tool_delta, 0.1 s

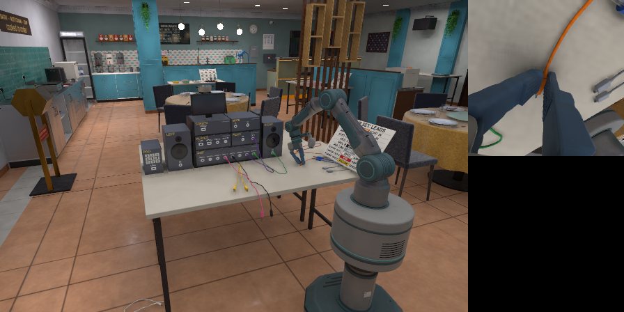R 439 698 1690, 27 93 -27, 84 -36 -41, 7. Base. Camera 1511, 0 36 93, 100 1 0

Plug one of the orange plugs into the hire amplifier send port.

R484499504499502495501 B500500500
